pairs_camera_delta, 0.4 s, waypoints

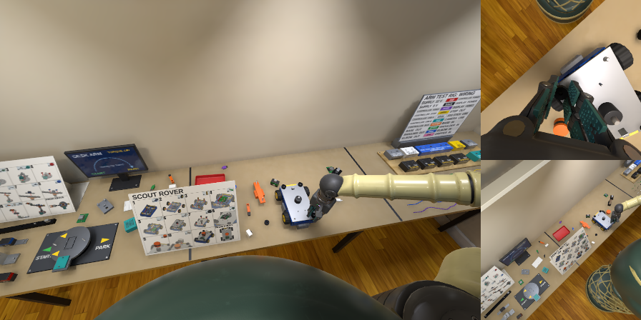R 339 247 869, 1 67 74, -69 -53 49, 21. Base. Camera 1673, 0 -67 -74

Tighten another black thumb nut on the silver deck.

position x=+1 y=-1 z=+0 rotation rx=+0.6 ry=+30.9 rz=+35.1 grip=-10 | base forward=+0 left=+0 turn_left=+0.0
